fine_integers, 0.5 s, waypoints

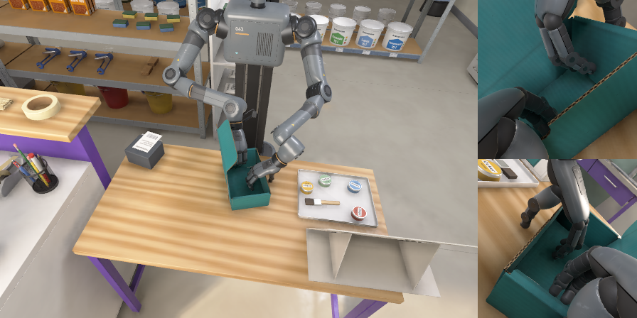R 545 2 847, -5 -2 -100, 95 30 -5, 35, tips 16 21 123, 26 72 125, 6 74 124, -15 75 121. L 640 101 820, 0 3 -100, -29 96 3, 66, tips 17 -5 123, 27 -88 125, 6 -88 125, -16 -88 121. Base. Camera 1391 76 1752, -68 -6 -73, -13 99 3
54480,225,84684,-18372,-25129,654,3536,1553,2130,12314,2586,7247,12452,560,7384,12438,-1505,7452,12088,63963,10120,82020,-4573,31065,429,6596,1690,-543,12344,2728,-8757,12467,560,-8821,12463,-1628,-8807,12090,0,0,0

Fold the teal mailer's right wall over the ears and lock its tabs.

54109,-25,83884,-17924,-24511,2086,1140,1677,3752,11995,2576,6246,12272,560,6779,12326,-1491,7098,12086,63904,10279,81440,-4556,31163,656,6533,1705,-553,12347,2735,-8735,12468,560,-8800,12527,-1605,-8756,12112,1,-3,-5
